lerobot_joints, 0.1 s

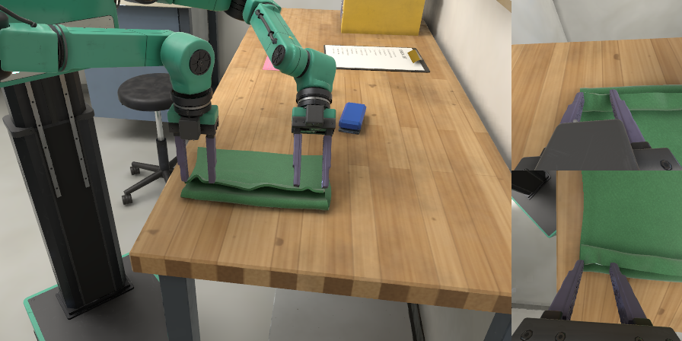R joints 91 -5 -102 90 91 -77 138, 381 137 44, 0 1 -100, 68 73 1, 40. L joints 8 77 -22 108 99 -36 -33, 520 295 44, 56 -50 -65, -66 -75 1, 40. Torso joints 773. Camera 1023 -213 531, -67 50 -55, 60 80 1
{"right_j1.pos": 91.1, "right_j2.pos": -4.6, "right_j3.pos": -102.2, "right_j4.pos": 90.5, "right_j5.pos": 90.8, "right_j6.pos": -77.2, "right_j7.pos": 138.0, "right_grip.pos": 51, "left_j1.pos": 8.0, "left_j2.pos": 77.5, "left_j3.pos": -22.5, "left_j4.pos": 107.6, "left_j5.pos": 99.0, "left_j6.pos": -35.6, "left_j7.pos": -33.2, "left_grip.pos": 50, "t1.pos": 773.2}

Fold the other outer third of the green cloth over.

{"right_j1.pos": 91.7, "right_j2.pos": -5.3, "right_j3.pos": -101.3, "right_j4.pos": 90.6, "right_j5.pos": 91.3, "right_j6.pos": -78.1, "right_j7.pos": 138.8, "right_grip.pos": 51, "left_j1.pos": 6.0, "left_j2.pos": 80.6, "left_j3.pos": -21.0, "left_j4.pos": 108.8, "left_j5.pos": 102.3, "left_j6.pos": -34.4, "left_j7.pos": -34.1, "left_grip.pos": 50, "t1.pos": 773.4}
